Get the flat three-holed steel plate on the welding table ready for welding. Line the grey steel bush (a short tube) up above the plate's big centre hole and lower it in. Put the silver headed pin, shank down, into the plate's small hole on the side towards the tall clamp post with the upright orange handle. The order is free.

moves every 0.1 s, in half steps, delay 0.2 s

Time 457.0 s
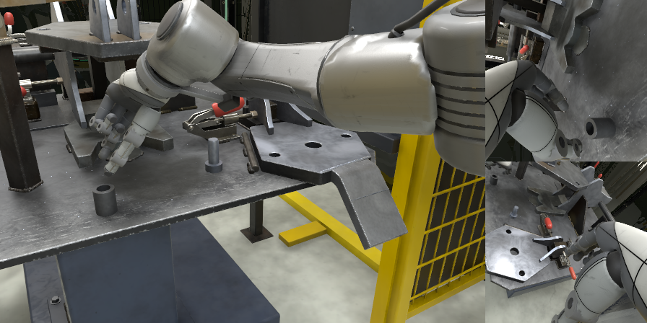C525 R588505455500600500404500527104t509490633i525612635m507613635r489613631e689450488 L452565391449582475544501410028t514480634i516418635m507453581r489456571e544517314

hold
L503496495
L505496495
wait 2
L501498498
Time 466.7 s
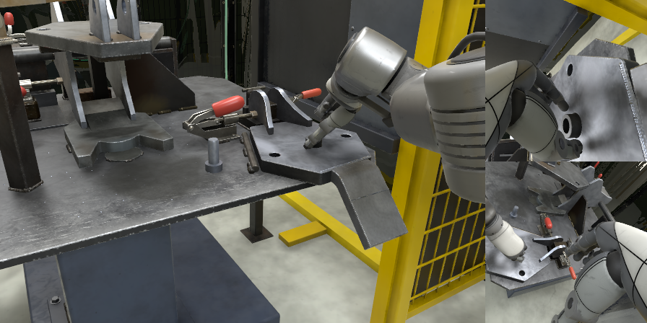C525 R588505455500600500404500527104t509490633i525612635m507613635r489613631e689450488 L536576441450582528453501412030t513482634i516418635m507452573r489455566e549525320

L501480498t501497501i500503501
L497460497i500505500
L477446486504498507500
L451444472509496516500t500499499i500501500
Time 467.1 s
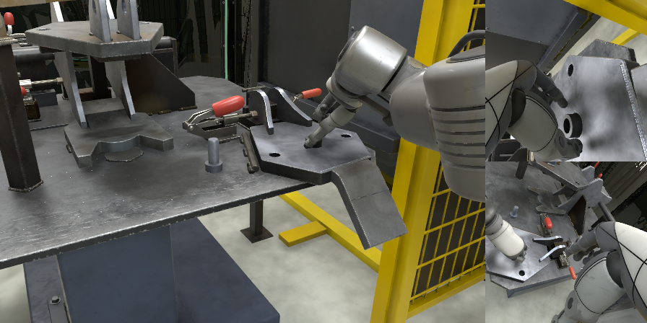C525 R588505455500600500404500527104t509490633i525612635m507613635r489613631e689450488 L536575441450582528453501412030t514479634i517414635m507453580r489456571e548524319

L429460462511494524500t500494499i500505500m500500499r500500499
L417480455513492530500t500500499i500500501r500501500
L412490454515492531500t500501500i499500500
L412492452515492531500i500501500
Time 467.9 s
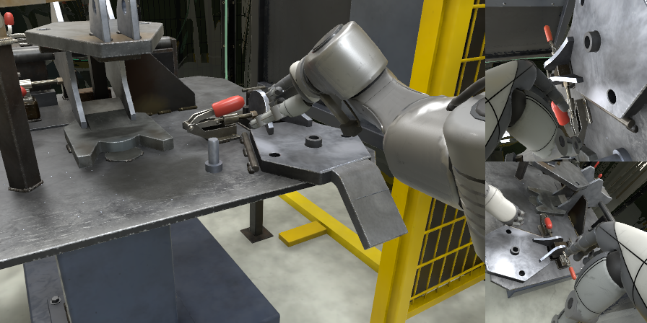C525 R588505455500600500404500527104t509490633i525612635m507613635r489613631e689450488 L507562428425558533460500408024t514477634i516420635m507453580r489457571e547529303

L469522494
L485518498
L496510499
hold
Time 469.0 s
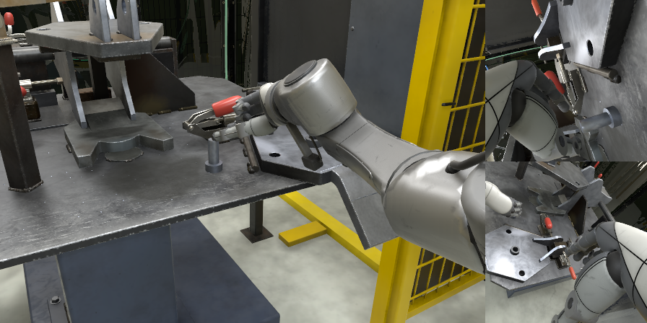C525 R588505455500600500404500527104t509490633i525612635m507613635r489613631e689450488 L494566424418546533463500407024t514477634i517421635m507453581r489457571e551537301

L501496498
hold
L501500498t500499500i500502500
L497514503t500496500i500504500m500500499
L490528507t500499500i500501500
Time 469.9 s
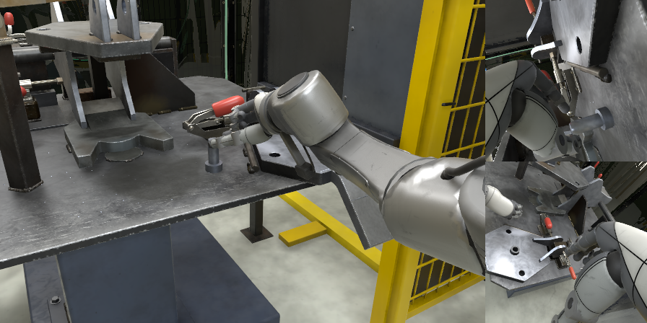C525 R588505455500600500404500527104t509490633i525612635m507613635r489613631e689450488 L492572426418546533463500407022t514476634i517423635m507453580r489457571e552540305

L496510499
hold
hold
Lt500499500i500502500
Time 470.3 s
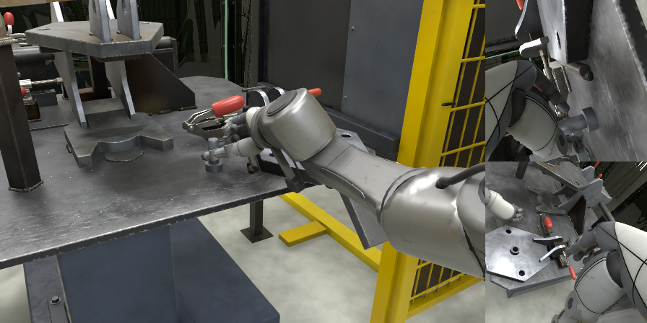C525 R588505455500600500404500527104t509490633i525612635m507613635r489613631e689450488 L489577427418546533463500407022t514476634i517422635m507453581r489457571e554542308

Lt501496500i500505500
hold
Lt501496500i500505500
Lt501497500i500505500
Lt501497500i500505500
Lt501497500i500505500
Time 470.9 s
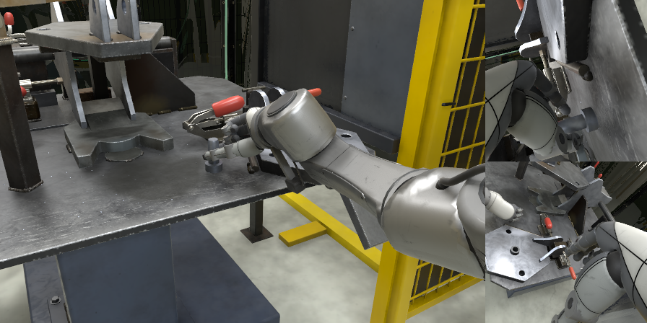C525 R588505455500600500404500527104t509490633i525612635m507613635r489613631e689450488 L489577427418546533463500407016t515472634i517427636m507453581r489457571e554542308

Lt500496500i500505500
Lt500501500i500506500
Li501506500
Lt500499500i500502499
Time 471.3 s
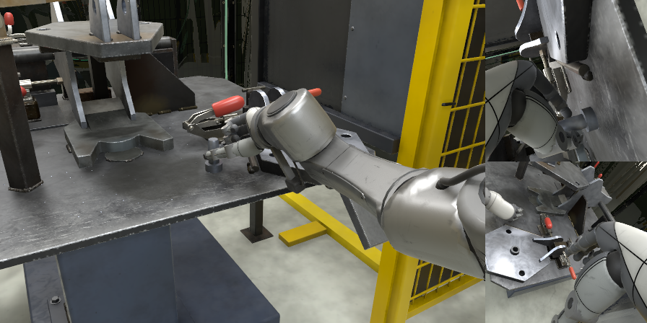C525 R588505455500600500404500527104t509490633i525612635m507613635r489613631e689450488 L489577427418546533463500407010t515469634i517433636m507453581r489457571e554542308

Lt501491498i501508497m500500498r500499499
Lt501483496i502514495m500500496r500500497
Lt502481494i503517493
Lt501482495i503517493m500500496r500500497
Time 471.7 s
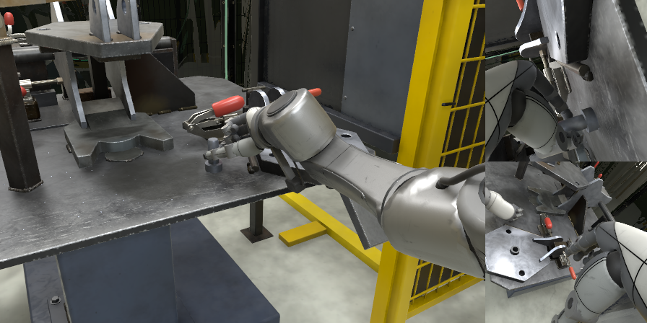C525 R588505455500600500404500527104t509490633i525612635m507613635r489613631e689450488 L489577427418546533463500407008t515470634i517437635m507453580r489457571e554542308

Lt501481495i503518493m500500497r500500497
Lt501481495m500500497r500500497
Lt501481494m500500497r500499497
Lt501481494m500500497r500499497
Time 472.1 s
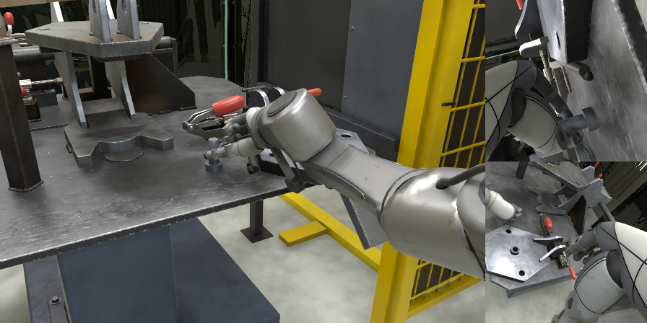C525 R588505455500600500404500527104t509490633i525612635m507613635r489613631e689450488 L489577427418546533463500407007t515468634i517438635m507453575r489457567e554542308

L501496498t501481494m500500497r500499497
L501484498t501482494m500500497r500499497
L501472498502500499500t501482494m500500497
L501460498502496493500t501482494m500499497r500499498
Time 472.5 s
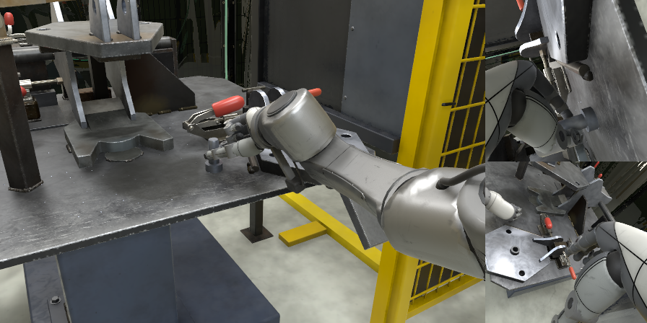C525 R588505455500600500404500527104t509490633i525612635m507613635r489613631e689450488 L489577427418546533463500407006t516468634i517438635m507453572r489456563e554542308

L501456496503492487500t501482494r500498499
L501466498506488477500t501482494
L501484496508486471500t501482494
L499494496509484466500t501482495
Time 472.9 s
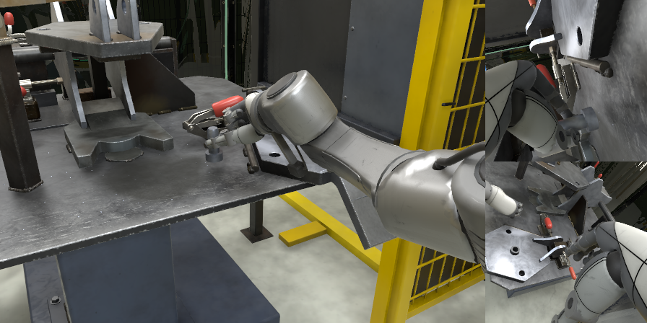C525 R588505455500600500404500527104t509490633i525612635m507613635r489613631e689450488 L489570427419550531466503406007t516468634i517438635m507452568r489454560e551537307

L499494496507482467500t501482495
L501496498507482467500t501482494
L501496496509482466500t501481494i503517493
L499496496509482466500t501481494
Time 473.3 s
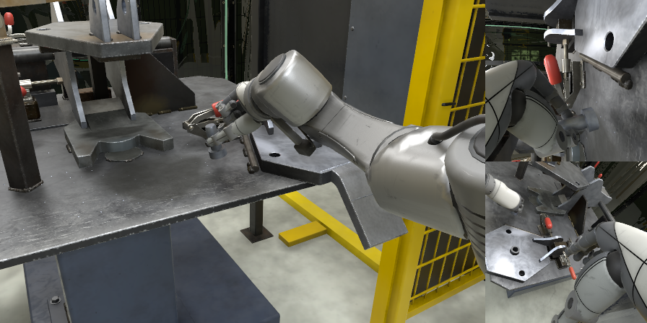C525 R588505455500600500404500527104t509490633i525612635m507613635r489613631e689450488 L489569426429566526479515403007t515468634i517438635m507452568r489453560e550534308

L499494496507482467500t501481494
L498494494507482467500t501481494
L498496494509484466500t501481494
L496498495509484466500t501481494e495484512
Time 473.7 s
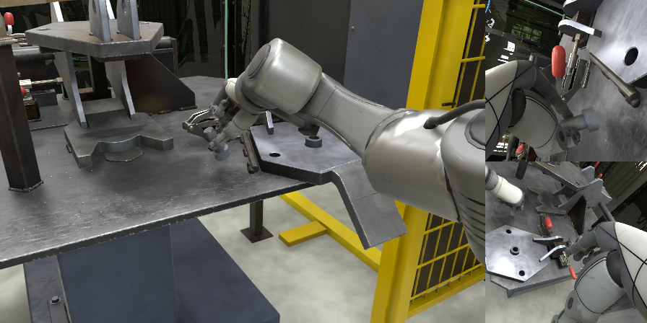C525 R588505455500600500404500527104t509490633i525612635m507613635r489613631e689450488 L489570425445580522497524403007t515468634i517438635m507452568r489453560e549532310

L498498494507482467500t501481494
L498496494507482467500t501481494
L496496495509482466500t501481494
L496496493509482466500t501481494
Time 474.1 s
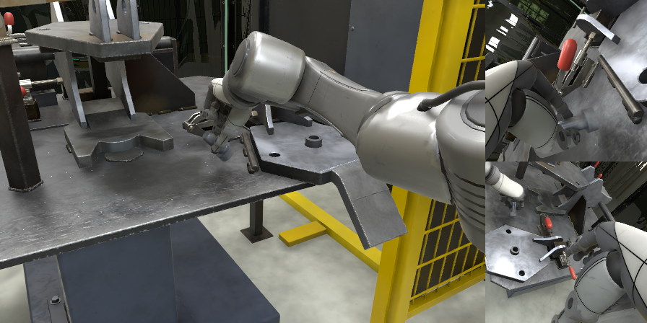C525 R588505455500600500404500527104t509490633i525612635m507613635r489613631e689450488 L489571425464591521516528405007t515468634i517438635m507452568r489453560e549530311

L498498492507482467500t501481494
L498498494507484467500t501481494
L496498495509484466500t500481494
L496498493509482466500t500481494
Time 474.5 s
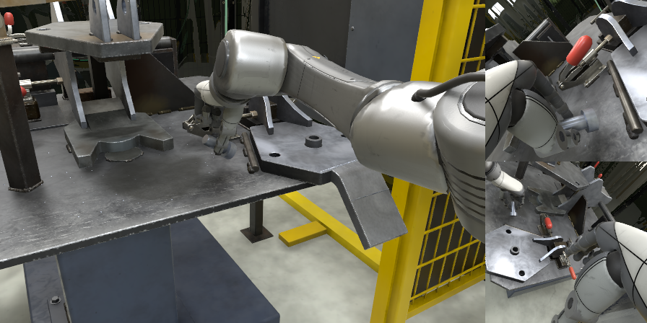C525 R588505455500600500404500527104t509490633i525612635m507613635r489613631e689450488 L489572424484596523535528410007t515468634i517438635m507452568r489453560e549529313

L498498492507482467500t500481494
L498500492507482467500t500481494
L498500494508482469500t500481494
L498500494508482469500t500481494
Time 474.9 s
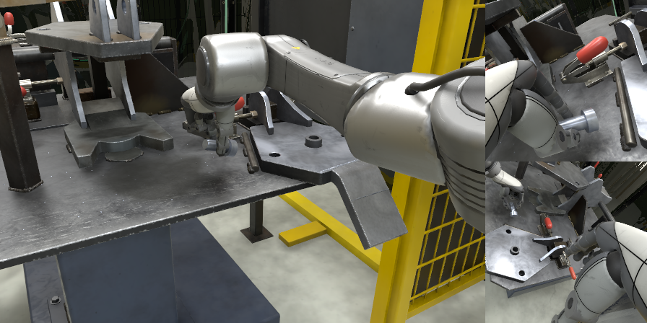C525 R588505455500600500404500527104t509490633i525612635m507613635r489613631e689450488 L489572423506596529552522417007t515468634i517438635m507452568r489453560e549528315

L500500492509482466500t500481494
L497500490509482466500t500481494
L497504490507484467500t500481494
L500512494505488474500t500481494
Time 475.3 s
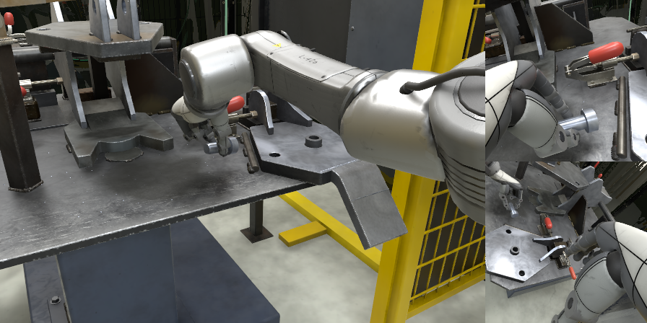C525 R588505455500600500404500527104t509490633i525612635m507613635r489613631e689450488 L489573423524590536567512426007t515468634i517438635m507452568r489453560e549528318

L503520495505490482500t500481494
L503524497t500481494
L501520496501498498500t500481494i503517494
L501512498t500481494
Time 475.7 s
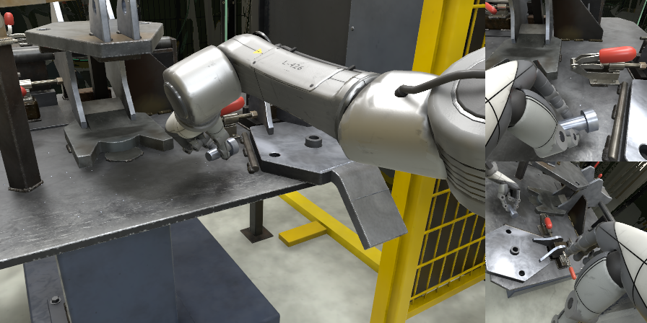C525 R588505455500600500404500527104t509490633i525612635m507613635r489613631e689450488 L489576422538582543575501434007t516468634i517438635m507452568r489453560e551528320

Lt500481494
L503496497t500481494i503517493
Lt500481494
L503498495t500481494
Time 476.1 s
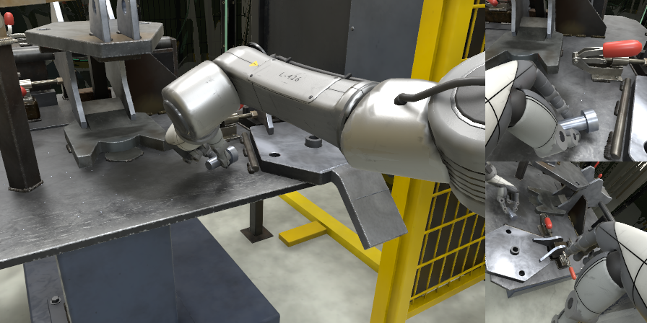C525 R588505455500600500404500527104t509490633i525612635m507613635r489613631e689450488 L489579422538581544575500434007t516468634i517438635m507452568r489453560e551529322

L501504496505500495500t500481494
L501510496510500491500t500481494
L503508495510500491500t500481494
L503506495507500494500t500481494
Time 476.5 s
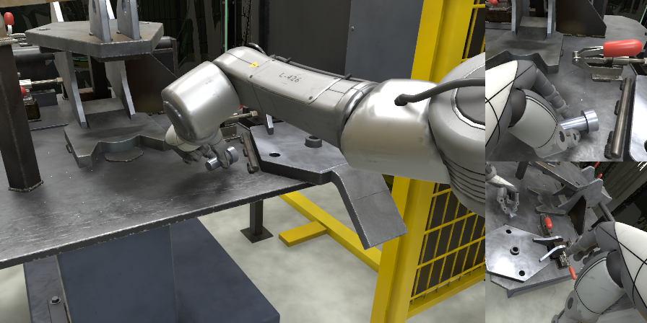C525 R588505455500600500404500527104t509490633i525612635m507613635r489613631e689450488 L489580422539580545575500434007t516468634i518438635m507452568r489453560e552529323

L503502497t500481494
L503500497t500481494
Lt500481494
Lt500481494
